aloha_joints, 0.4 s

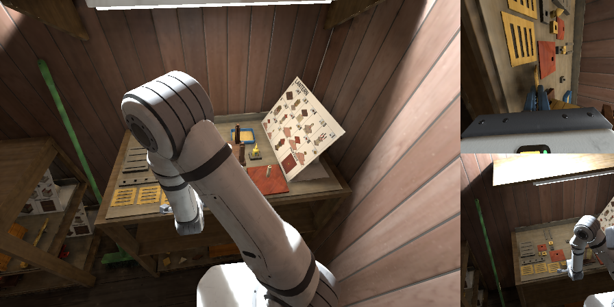R joints -48 37 143 -134 54 90, 445 237 55, 81 3 -59, 59 2 81, 3. Torso joints 530. Head -6 46. Camera 3 142 722, 69 -7 -72, -10 -100 0
[-0.846, 0.647, 2.498, -2.335, 0.946, 1.577, 0.03, 0.530, -0.097, 0.809]

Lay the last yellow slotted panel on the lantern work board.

[-0.846, 0.647, 2.498, -2.335, 0.946, 1.577, 0.13, 0.530, -0.097, 0.808]
